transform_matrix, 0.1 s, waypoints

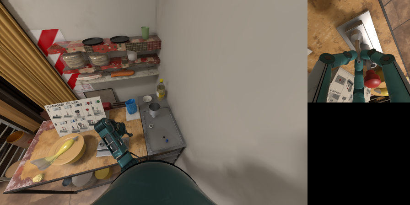R 416 248 1021, -1 17 -99, -62 77 14, 7, tips 0 -12 151, 11 6 153, -9 5 152. Base. Head 0 48. Camera 109 1 1733, 67 0 -74, 0 -100 0
matrix: -0.783 -0.622 -0.011 0.416 -0.614 0.770 0.171 0.248 -0.098 0.141 -0.985 1.021; gripper: 0.007; thumb: 0.000 -0.012 0.151; index: 0.011 0.006 0.153; middle: -0.009 0.005 0.152
base: 0.000 0.000 0.000
head: 0.003 0.838

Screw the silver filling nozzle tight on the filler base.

matrix: -0.656 -0.754 -0.015 0.414 -0.745 0.645 0.173 0.248 -0.121 0.124 -0.985 1.020; gripper: 0.008; thumb: 0.000 -0.014 0.151; index: 0.011 0.006 0.152; middle: -0.010 0.006 0.151
base: 0.000 0.000 -0.001
